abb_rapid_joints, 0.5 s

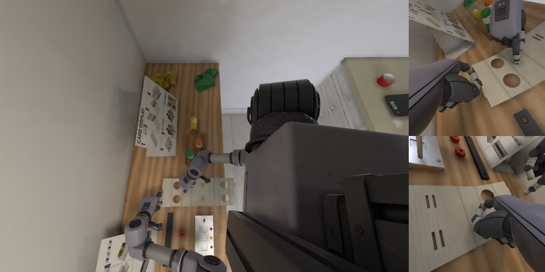R joints -20 -2 79 -151 45 110, 249 -91 891, -11 -12 -99, 62 77 -16, 0, tips 33 78 94, 27 111 121, 5 40 64, -11 38 59, -27 36 55. L joints 8 -5 66 -155 72 93, 399 47 963, -6 13 -99, -15 98 14, 0, tips 33 -78 95, 26 -110 121, 5 -40 64, -11 -38 59, -27 -36 55. Torso joints 768. Base. Camera 167 -54 1854, 5 -34 -94, -99 -14 0
T_ROB_R: MoveAbsJ [-19.9,-1.5,79.0,-150.7,45.4,110.2], vmax, fine, tool0;
T_ROB_R: g_MoveTo 0.0;
T_ROB_R: Set_thumb [32.9,77.8,94.0];
T_ROB_R: Set_index [26.5,110.7,121.1];
T_ROB_R: Set_middle [5.0,40.2,63.9];
T_ROB_R: Set_ring [-11.2,37.5,58.8];
T_ROB_R: Set_little [-26.8,36.2,54.8];
T_ROB_L: MoveAbsJ [7.5,-4.9,66.2,-154.7,72.4,92.7], vmax, fine, tool0;
T_ROB_L: g_MoveTo 0.0;
T_ROB_L: Set_thumb [32.6,-78.3,94.7];
T_ROB_L: Set_index [26.5,-110.1,120.9];
T_ROB_L: Set_middle [5.0,-40.3,64.0];
T_ROB_L: Set_ring [-11.2,-37.8,59.1];
T_ROB_L: Set_little [-26.8,-35.9,54.7];
Set_torso [768.2];
Set_base [0.0,0.0,0.0];

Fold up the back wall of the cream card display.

T_ROB_R: MoveAbsJ [-19.1,-2.2,78.4,-155.7,45.9,113.4], vmax, fine, tool0;
T_ROB_R: Set_thumb [32.9,77.7,94.0];
T_ROB_R: Set_index [26.3,106.5,122.6];
T_ROB_R: Set_middle [5.0,39.4,64.7];
T_ROB_R: Set_ring [-11.1,37.1,58.6];
T_ROB_R: Set_little [-26.5,35.8,55.5];
T_ROB_L: MoveAbsJ [20.6,-3.6,35.9,-149.9,61.3,86.2], vmax, fine, tool0;
T_ROB_L: Set_thumb [33.4,-78.6,94.7];
T_ROB_L: Set_index [26.6,-109.8,120.8];
T_ROB_L: Set_middle [5.0,-39.9,64.2];
T_ROB_L: Set_ring [-11.6,-37.8,59.0];
T_ROB_L: Set_little [-26.5,-36.0,54.9];
Set_base [0.0,0.1,0.0];
